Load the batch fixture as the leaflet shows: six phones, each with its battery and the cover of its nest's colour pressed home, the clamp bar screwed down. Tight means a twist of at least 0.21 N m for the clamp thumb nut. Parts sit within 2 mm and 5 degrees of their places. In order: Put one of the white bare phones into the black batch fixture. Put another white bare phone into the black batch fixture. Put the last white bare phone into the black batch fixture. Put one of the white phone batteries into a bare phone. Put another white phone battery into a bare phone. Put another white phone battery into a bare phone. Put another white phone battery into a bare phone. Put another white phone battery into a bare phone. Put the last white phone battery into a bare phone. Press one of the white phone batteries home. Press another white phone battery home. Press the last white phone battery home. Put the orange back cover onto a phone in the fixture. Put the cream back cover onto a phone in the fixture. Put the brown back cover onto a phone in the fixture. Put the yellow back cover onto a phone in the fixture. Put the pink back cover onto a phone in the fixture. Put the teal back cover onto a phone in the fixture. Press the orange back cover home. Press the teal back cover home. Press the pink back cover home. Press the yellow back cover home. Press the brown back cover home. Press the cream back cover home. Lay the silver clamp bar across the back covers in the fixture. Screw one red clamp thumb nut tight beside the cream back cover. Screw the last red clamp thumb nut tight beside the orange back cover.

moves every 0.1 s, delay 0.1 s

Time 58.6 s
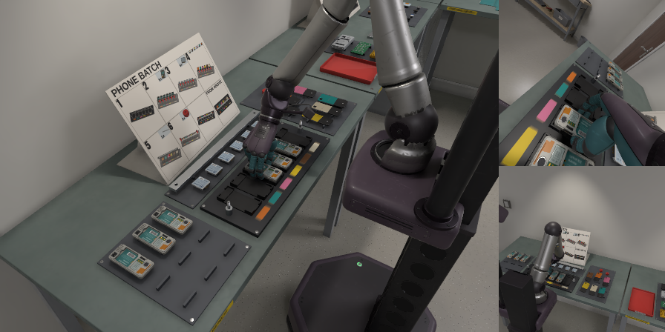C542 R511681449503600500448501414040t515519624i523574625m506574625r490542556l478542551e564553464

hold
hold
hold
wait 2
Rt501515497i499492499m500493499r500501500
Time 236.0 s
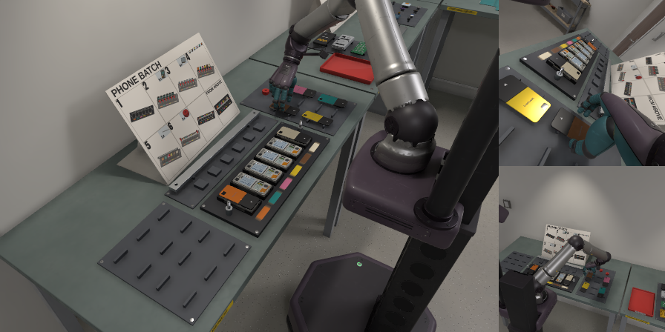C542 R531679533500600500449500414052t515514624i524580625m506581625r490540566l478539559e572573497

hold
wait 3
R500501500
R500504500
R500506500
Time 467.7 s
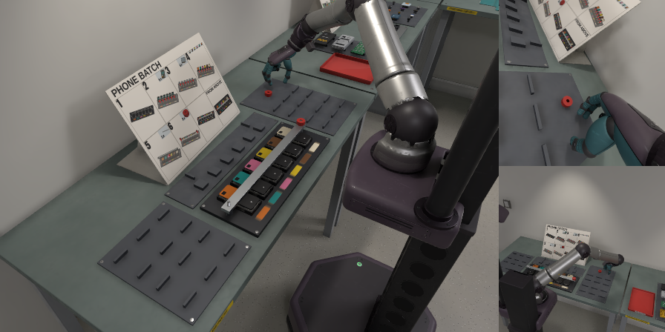C542 R527678573500600501401500485042t515518624i524576625m506576625r490540566l479539559e577584506

R488492482
R486494478
R485497476e491486488
R486499477
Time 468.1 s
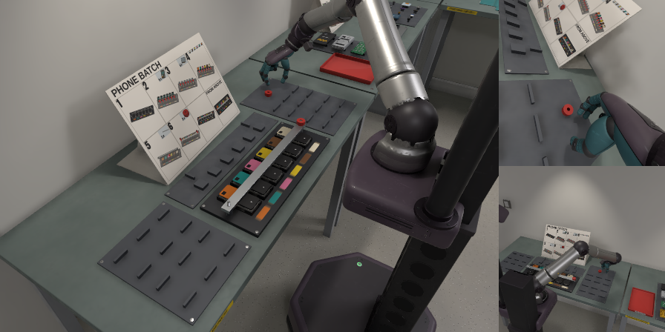C542 R524676568500600501401500485042t515518624i524576625m506576625r490540566l479539559e576580503

R487502480
R490505485
R493508489
R496507493
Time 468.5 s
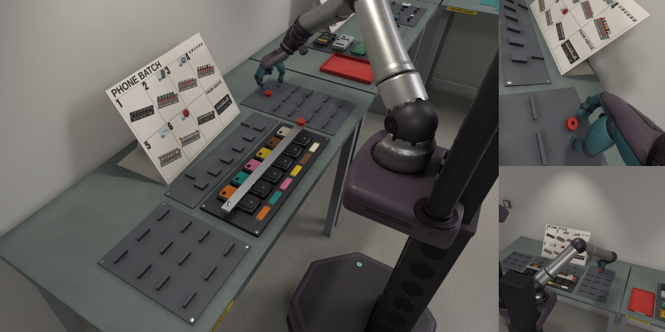C542 R519677561500600501401500485042t515518624i524576625m506576625r490540566l479539559e574577500

hold
hold
hold
R501499499
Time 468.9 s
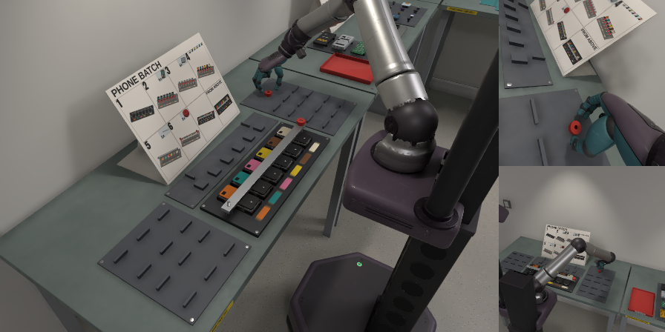C542 R518679560500600501401500485042t515518624i524576625m506576625r490540566l479539559e573577500

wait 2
R500501499
R500504500
R499507500
R500508500
R500508501
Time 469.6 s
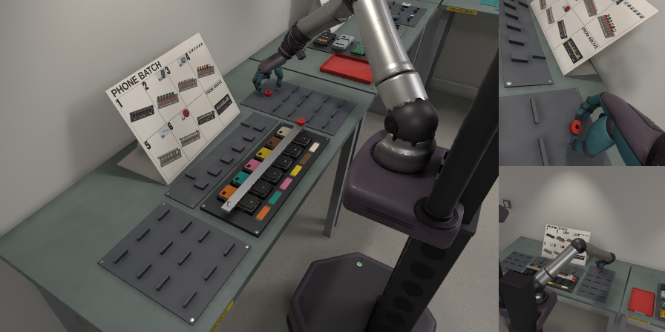C542 R518680560500600500401500485042t515518624i524576625m506576625r490540566l479539559e573578501

R501507501
R500506500
R500505499
hold
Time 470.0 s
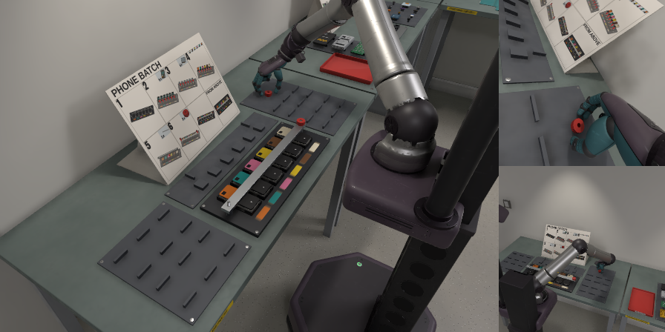C542 R518683560500600501401500484042t515518624i524576625m506576625r490540566l479539559e573580502

hold
hold
R501499499
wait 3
Rt500504500i500495500m500495500
hold
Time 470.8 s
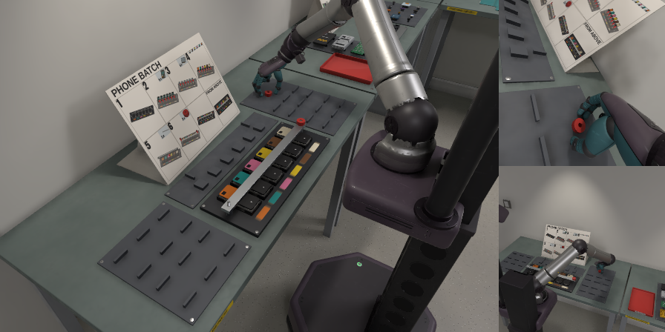C542 R518683560500600501401500485042t515518624i524575625m506575625r490540566l479539559e573580502

Rt500504500i500495500m500495500
Rt500504500i500495500m500495500
Ri500495500m500495500
Rt500503500i500495500m500495500
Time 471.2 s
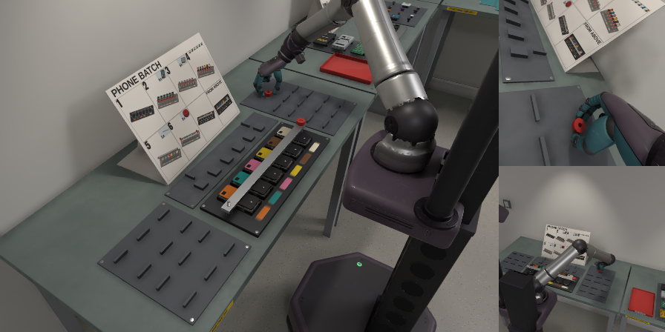C542 R518683560500600501401500485030t515524624i524568625m506568625r490540566l479539559e573580502

Rt500504500i500495500m500495500
Ri500495500m500495500
Rt500499500i500499500m500495500
Rt500504499i500498499m500499499
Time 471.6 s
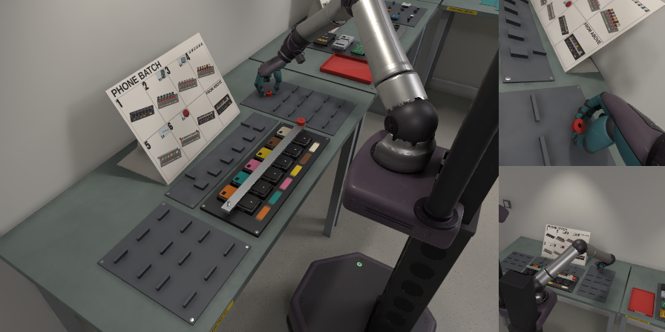C542 R518683560500600501401500485023t515525624i524564626m506563626r490540566l479539559e573580502

Rt501511497i499495498m500497498r500500498l500501499
Rt501514497i499494498m500497498r500500497l501500497
Rm500496498r500500497l501500497
Rm500495498r500500497l501500497
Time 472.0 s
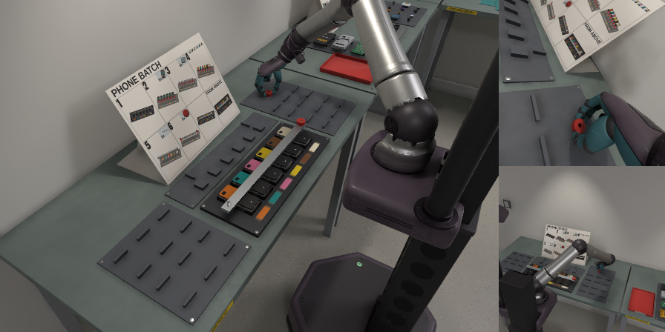C542 R518683560500600501401500485021t515527624i524563625m506562625r490540564l479539557e573580502

Ri499493498r500500497
Rt501512497r500500497l500500498
Rr500500497l500500498
Rt501513497l500500498
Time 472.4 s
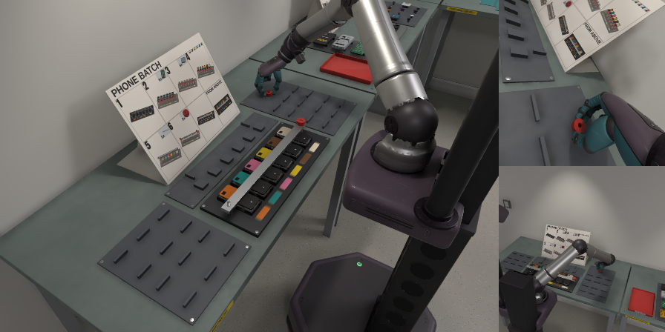C542 R518683560500600501401500485021t515527624i524563625m506562625r490540560l479539554e573580502

Rr500501497l500501498
R500496499t501514497i499492498m500494498
R500493499500499500500l500501499
R500491498500497500500t501514496r500501499l500501499
R501490498500496500500
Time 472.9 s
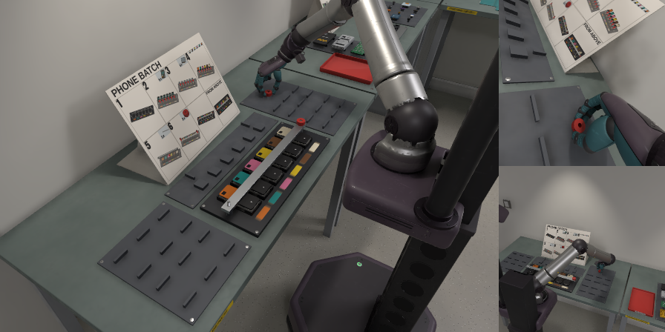C542 R518683560500600501401500484020t515527624i524563625m507562625r490541557l479540552e573580502

R501489498500495500500
R501488499500495500500t502515496i498491497m499493497r499502499l500501499
R501486498500493500500
R501484495500490500500
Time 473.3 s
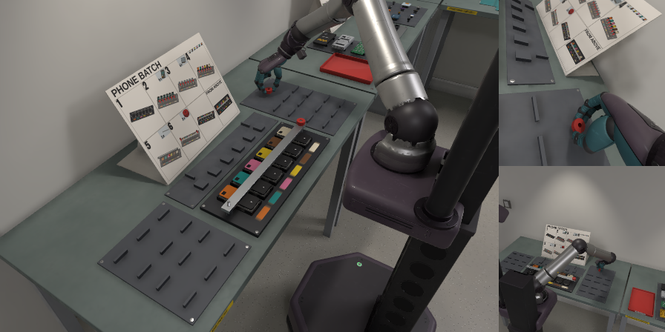C542 R518680560500600500402500479020t515528624i524563625m507563625r490542556l478541551e573579502

R499482491500487500500t502516495
R498481487500484500500
R497481485500483500500
R497482483500481500500
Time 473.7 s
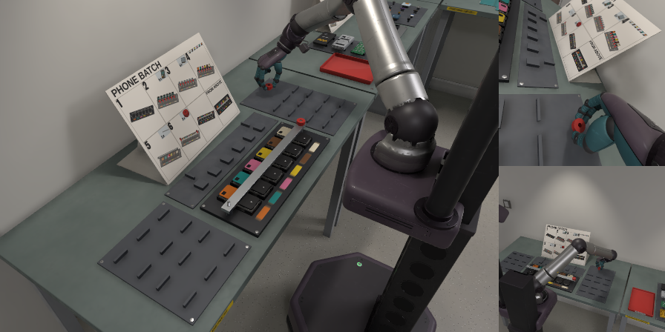C542 R518674558500600500406500467020t516528624i524563625m506562625r490543556l478542550e573578501

R498485481500481500500
R498486478500480500500
R497488474500480500500
R496488470500479500500
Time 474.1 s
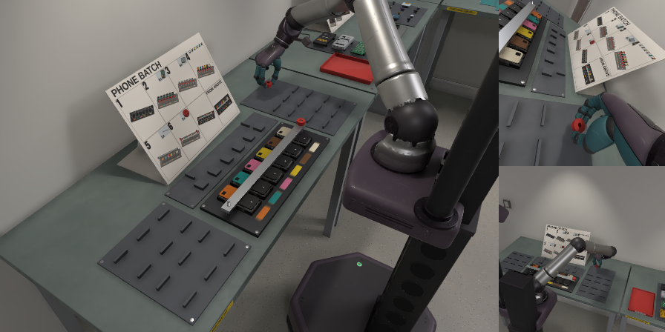C542 R517669552500600501415500447020t516528624i524563625m506562625r490543556l478542550e573576500

R495490465500478500500
R494491462499478500500t500515496e490490488
R493492457499477500500
R491492455500477500500
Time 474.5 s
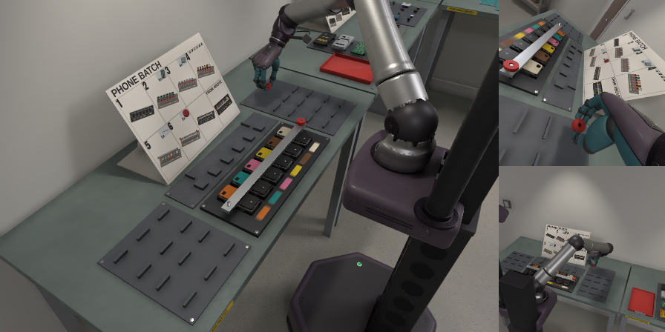C542 R515666542499600501430500428020t516528624i524563625m506562625r490543556l478542550e571573497

R491494453500477500500
R491495453500477500500
R491496452499476499500
R490497452500476499500
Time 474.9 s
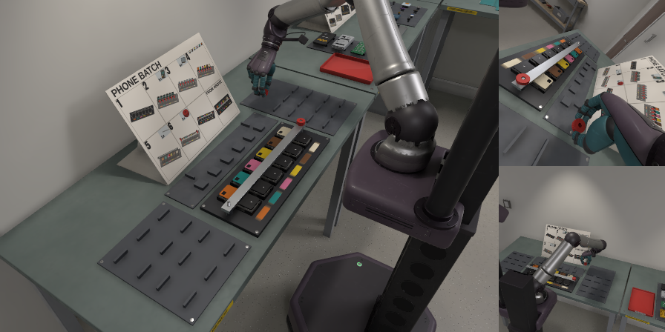C542 R512664527499600500451500413020t515528624i524563625m506562625r490543556l478542550e568569491

R490497452500476500500
R491498452500477500500
R492498451499477500500
R492499449499477500500
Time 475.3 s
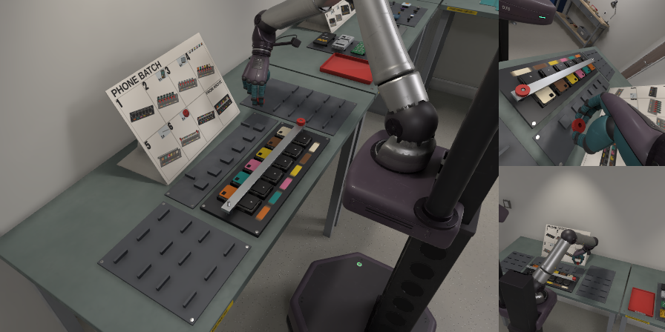C542 R509663512499600500477500403020t515528624i524563625m506562625r490543556l478542550e565566486

R491498447500476500500
R491498446500476500500
R490497445500476500500
R489498445500476500500e484495480
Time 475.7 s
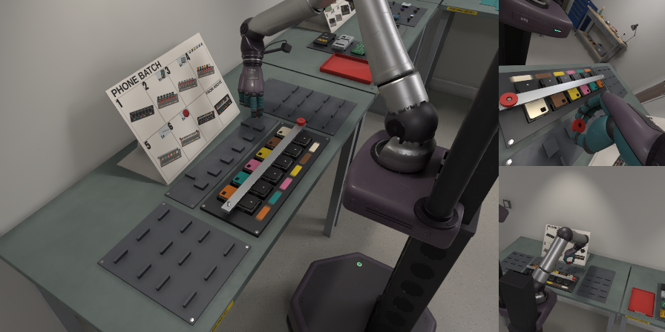C542 R506663495499600500503500400020t515528624i524563625m506562625r490543556l478542550e562563481

R489500445500476500500
R488501445500476500500
R488501447499476500500
R488499449499476500500
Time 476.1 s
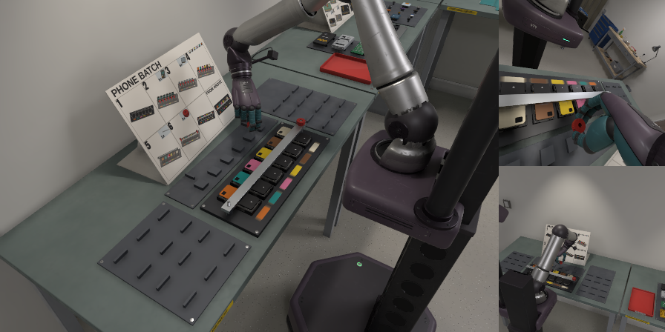C542 R502663477499600500530500405020t515528624i524563625m506562625r490543556l478542550e557561474

R490498451499477500500
R491498452500477500500
R493498452500477500500
R494499454500477500500
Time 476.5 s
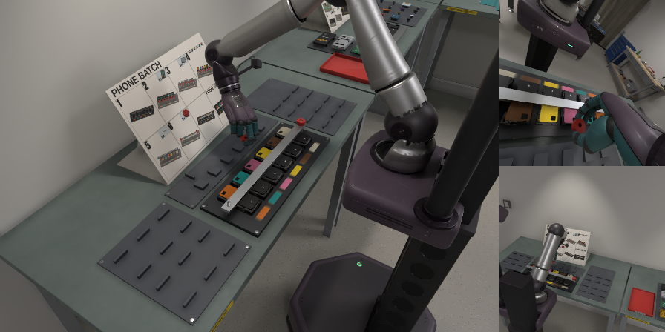C542 R498663460500600499555500416020t515528624i524563625m506562625r490543556l478542550e551562469

R494499456500477500500
R494499458500477500500
R494500460500477500500e481506479
R495501461500477500500
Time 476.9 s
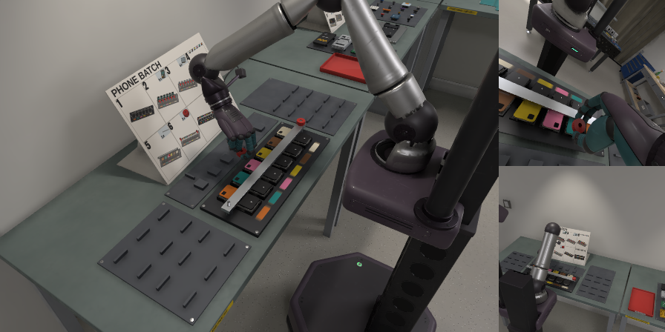C542 R495663445500600499575500433020t515528624i524563625m506562625r490543556l478542550e545563464

R495501461500476500500
R495501461500476500500
R494500462500477500500
R494499464500478500500
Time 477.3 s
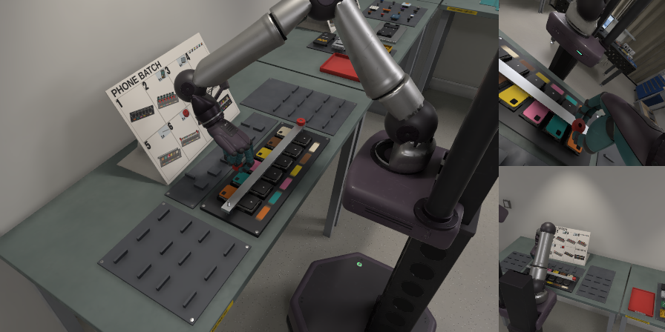C542 R493663432500600500590500456020t515528624i524563625m506562625r490543556l478542550e539565457

R494499467500479501500
R495500471500480500500
R495501475499481500500
R496502479500483500500
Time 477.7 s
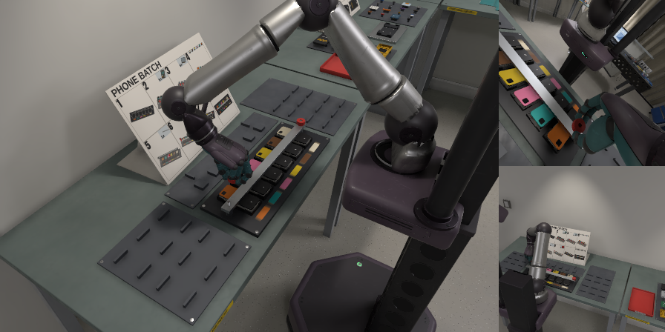C542 R491663421500600500598500479020t515528624i524563625m506562625r490543556l478542550e534568450

R497503483500484501500
R498503485500486501500
R498503487500487500500
R498503489500489500500
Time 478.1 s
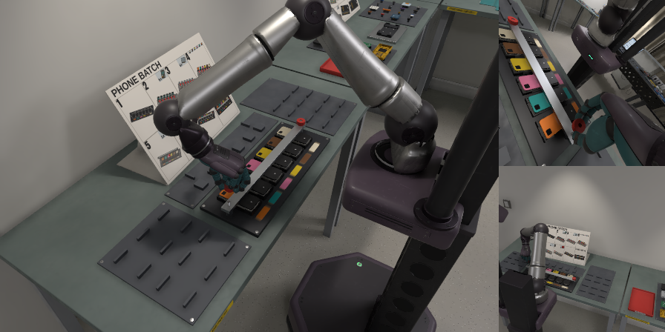C542 R489664414500600499600500498020t515528624i524563625m506562625r490543556l478542550e531571446

R499504492500490500500
R500504494500492500500
R501504496500494500500
R501504498500496500500
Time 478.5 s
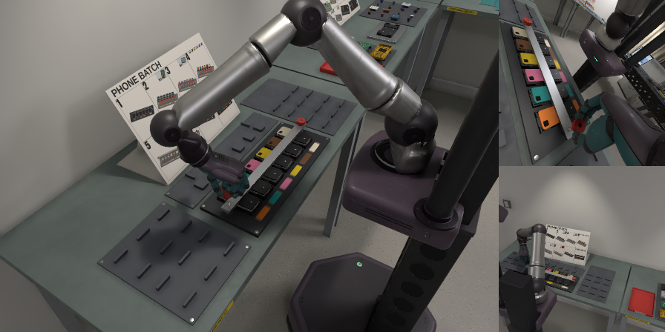C542 R488666411501600499599500510020t515528624i524563625m506562625r490543556l478542550e528573443

R501505499500497500500
R501505500
R502505501500498501500
R502505501
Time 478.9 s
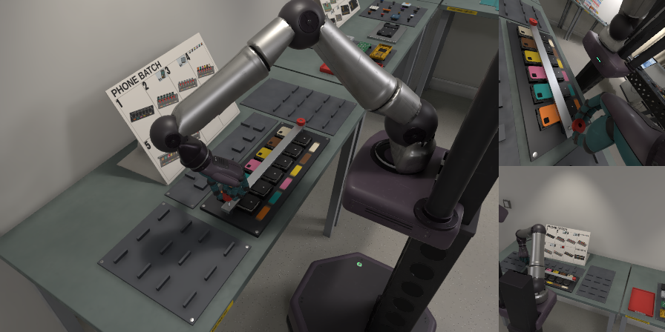C542 R488667411501600499599499514020t515528624i524563625m506562625r490543556l478542550e527574442

R502504501
hold
hold
hold
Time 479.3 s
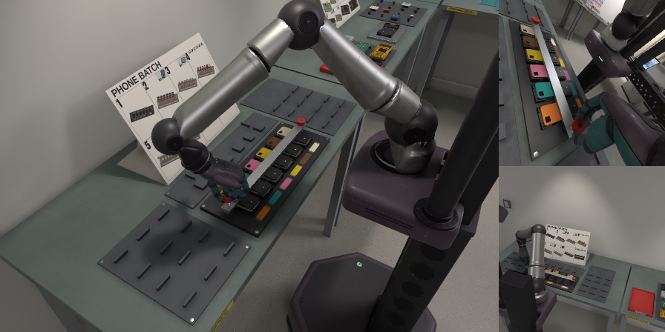C542 R488669411500600500599500515020t515528624i524563625m506562625r490543556l478542550e527574442

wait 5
R502499502
hold
hold
hold
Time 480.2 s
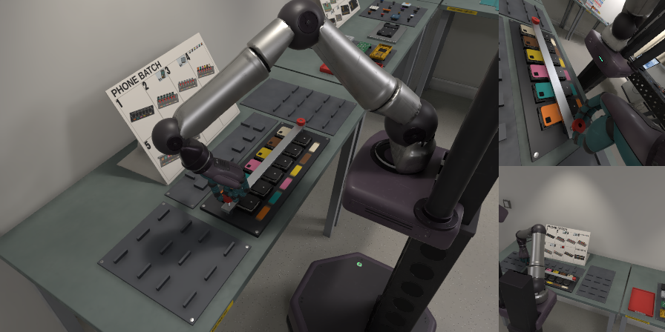C542 R488669411500600500599500515020t515528624i524563625m506562625r490543556l478542550e527574442

hold
R502500500
R502501500t502516495i498491497m500494498
R502502500
R501503500
R501503500
R501503500
